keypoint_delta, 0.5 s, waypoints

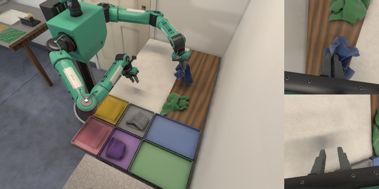R -50 894 821, 36 93 -3, 85 -34 -39, 28. L 286 797 855, 34 93 -16, -84 37 39, 4. Base. Camera 1013, 0 79 61, 100 0 0

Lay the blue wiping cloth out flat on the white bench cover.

R500499500 L395344548530488486534476484 B500500500
